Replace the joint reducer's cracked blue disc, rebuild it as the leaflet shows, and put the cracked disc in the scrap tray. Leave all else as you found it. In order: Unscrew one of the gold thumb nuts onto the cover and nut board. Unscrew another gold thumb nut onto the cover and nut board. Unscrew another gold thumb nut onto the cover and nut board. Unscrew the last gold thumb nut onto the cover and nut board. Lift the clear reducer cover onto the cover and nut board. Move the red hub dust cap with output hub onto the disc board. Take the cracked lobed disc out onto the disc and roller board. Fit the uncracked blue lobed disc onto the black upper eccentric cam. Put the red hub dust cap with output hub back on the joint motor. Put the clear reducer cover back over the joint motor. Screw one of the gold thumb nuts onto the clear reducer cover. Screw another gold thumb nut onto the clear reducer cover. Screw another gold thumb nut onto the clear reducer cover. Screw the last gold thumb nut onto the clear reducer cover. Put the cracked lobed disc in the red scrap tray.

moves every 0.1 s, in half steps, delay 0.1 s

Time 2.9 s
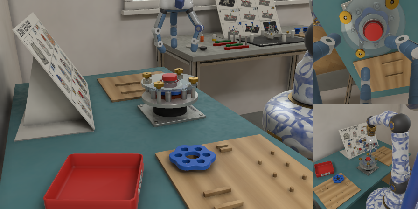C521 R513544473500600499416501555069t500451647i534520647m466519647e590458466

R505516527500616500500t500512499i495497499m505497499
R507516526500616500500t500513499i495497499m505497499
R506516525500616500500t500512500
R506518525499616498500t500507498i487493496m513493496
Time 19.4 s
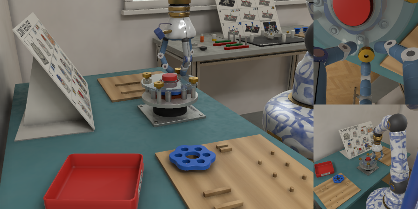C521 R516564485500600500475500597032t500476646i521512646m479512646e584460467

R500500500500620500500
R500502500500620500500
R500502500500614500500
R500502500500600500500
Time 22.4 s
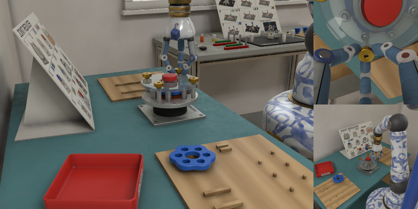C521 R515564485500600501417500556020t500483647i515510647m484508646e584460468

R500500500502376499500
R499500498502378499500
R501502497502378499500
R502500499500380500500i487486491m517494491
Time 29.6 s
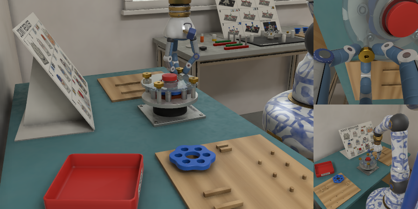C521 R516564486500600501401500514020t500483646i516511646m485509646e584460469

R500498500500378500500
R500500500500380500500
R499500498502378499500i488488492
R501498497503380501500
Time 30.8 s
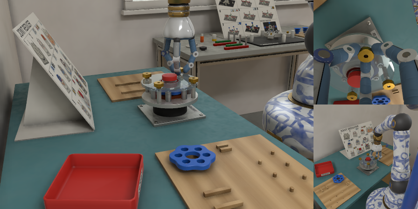C521 R515564485500600500582499442020t500482646i516509646m485509646e585460474

R501498502501476502500
R501498502500496500500
hold
Rt500509496i491492495m512496495
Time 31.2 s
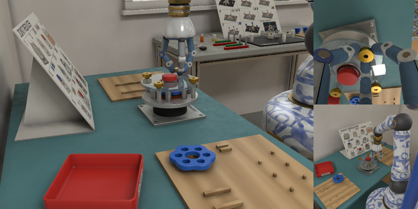C521 R515564485500600500591500460020t500482646i516509646m485509646e585460474

Rt500503499i497497499m504498499
R501500502500502500500t500499500i501500500m499500500
R500500500500504500500t500499500i501500500m499500500
R500500500500514500500t500498499i502501499m499501499
R500500500500548500500t500498500i502501500m499501500
R500500500500586500500t500495500i504502500m497503500
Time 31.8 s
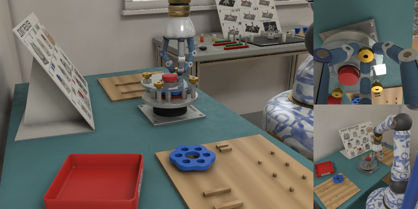C521 R515564485500600500589500455024t500480647i518510646m482509646e585460474

R500500500498608501500m496503500
R500500500498618501500m497502500
R500500500500620500500
R500500500499620498500
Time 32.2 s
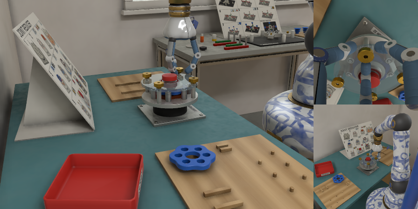C521 R515564486499600500536500407033t500475647i521512646m479512646e585460473

R500500500497622499500
R500500500498620501500
R502498499500618500500
R502498499500620500500
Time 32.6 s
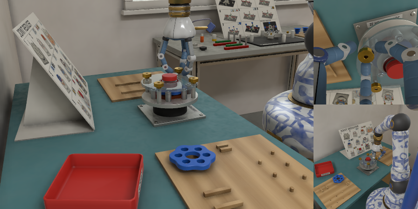C521 R515564485499600500450500414034t500475647i521512646m479512646e585460471

R500500500500622500500
R500500500498620501500
R500500500498620501500
R500500500498620501500
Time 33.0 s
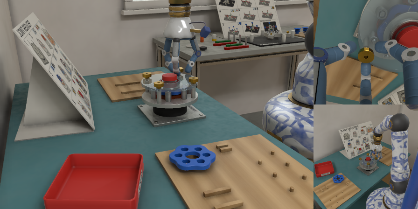C521 R516564485500600501401500486034t500475647i521512646m479512646e584460469

R499500498497620499500
R500500500497620499500
R500500500500620500500
R500500500500620500500
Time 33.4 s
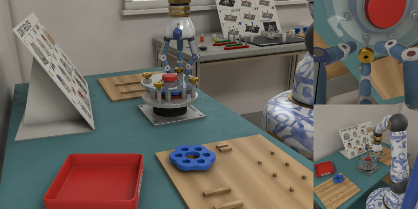C521 R515564485500600500427500568034t500475647i521512646m479512646e584460468

R500500500500622500500
R500500500500622500500e500500500
R500500500500622500500
R501500502498620501500
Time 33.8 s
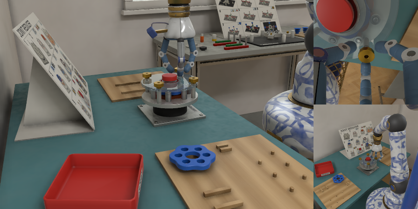C521 R515564485501600500507500600033t500475646i521512646m479512646e583460467

R502500499498612501500
R502500499500602500500
R500500500500562500500
R500500500500524500500
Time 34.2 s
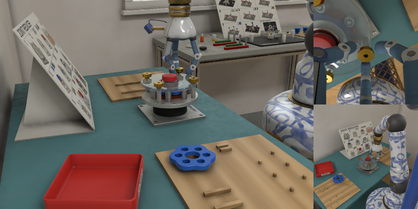C521 R516564485500600500579500561034t500475647i521512646m479512646e583460466

R500500500
hold
Rt500503500i498499500m501499500
Rt500505500i496498500m503498500
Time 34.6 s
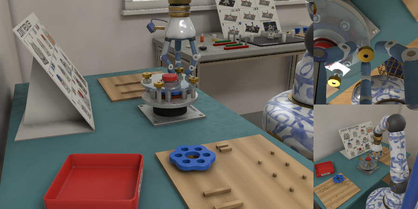C521 R516564485500600500585500553033t500475647i521512646m479512646e583460466

hold
Rt500505500i496498500m504498500
Rt500505500i496498500m504498500
Rt500500499i501500500m504498500
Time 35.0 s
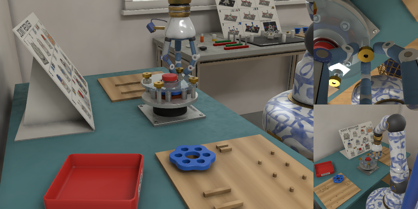C521 R516564485500600500585500553025t500480647i518511647m482510646e583460466

Rt500499500i501500500m504498501
Rt500501499i499499499m499500500
Rt500508497i491495496m505497497
Rt500513495i485492493m511494493
R500500500500492500500
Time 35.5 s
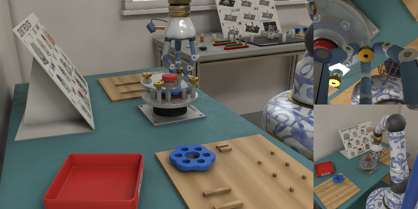C521 R516564485500600500585500553022t500481646i517510646m485509646e583460466

R500498500500454500500i487492494
R500498500502412499500m511493495
R500498500503390501500t500511495i487490493m512493493
R500500500500384500500t500513494i485489492m515493492
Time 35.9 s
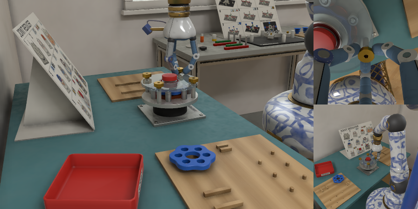C521 R515564485501600500554499584020t500482646i516511646m485508646e583460466

R500500500500380500500t500514494i484488491m517492491
R500498500500380500500
R500498500500378500500
R500500500500378500500i484487490
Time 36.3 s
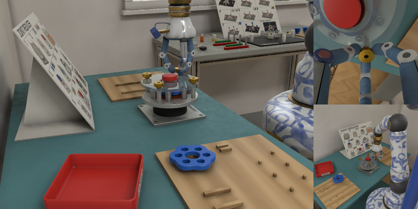C521 R516564485500600500469500595020t500483646i516511646m485509646e584460468

R500500500502378499500
R500498500502378499500
R499498498500380500500
R499500498500380500500
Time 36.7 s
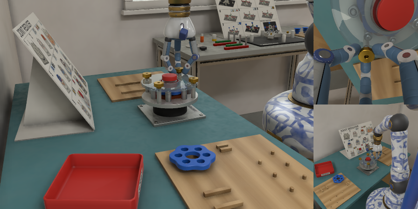C521 R516564486500600500406500535020t500483646i515511646m485509646e584460469

R500500500500380500500
R500498500502378499500i485487491m518492490
R501498497502378499500
R501500497500380500500
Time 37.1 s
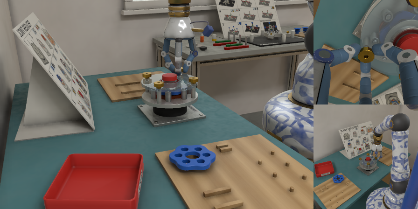C521 R515564486500600500415500448020t500483646i515511646m485509646e584460471

R502500499500380500500
R502498499500380500500
R502500499500382500500
R502500499500380500500
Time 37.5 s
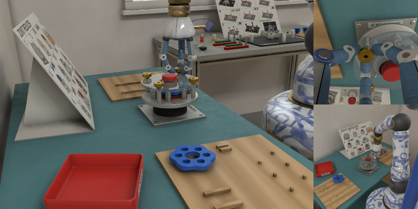C521 R515564485500600500487500401020t500482647i515510646m485508646e585460472

R502498499503380501500
R500498500503378501500
R501500502500384500500
R501500502500396500500
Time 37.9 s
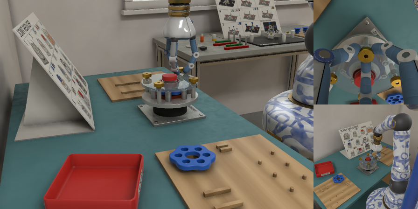C521 R515563485500600500569500428020t500482647i516510646m485509646e585460473

R501498502500436500500
R501496502500476500500
R501494502
R501492502
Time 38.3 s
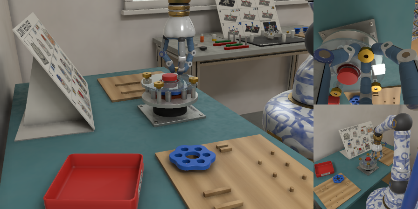C521 R515563485500600499592500460020t500482647i516510646m485509646e585460474

R500494500
hold
hold
hold
R501482502500502500500
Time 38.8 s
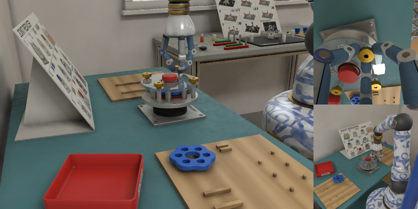C521 R515562485500600499591500459020t500482647i516510647m486509646e586460474

R500466507500510500500
R500462526500534500500
R497470544500562500500
R498484558500586500500
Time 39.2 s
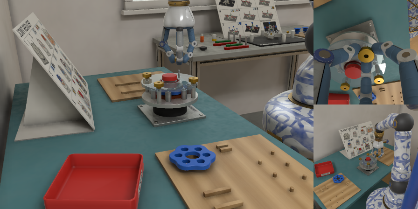C521 R515556489500600500583500444020t500482647i516509647m486509645e588459474

R497500560500600500500t500514493i484488490m516491491
R496514559500606500500
R496524559500610500500
R499536552500610500500
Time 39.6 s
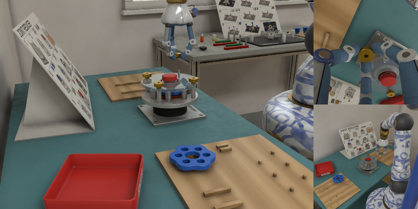C521 R514557502500600500523500403020t500482647i517509647m486509645e585460476

R498542546500608500500
R498548539500606500500
R498550534500606500500
R499552533500608500500
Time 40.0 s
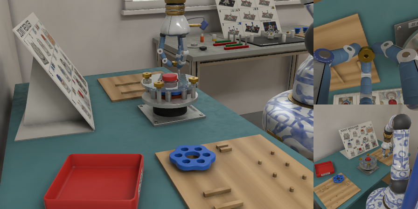C521 R514567511500600500445500416020t500482647i517509647m486509645e578463479

R498552532501606502500
R499554529501606502500i483489490m515490491
R499556524500602500500
R499550517500578500500
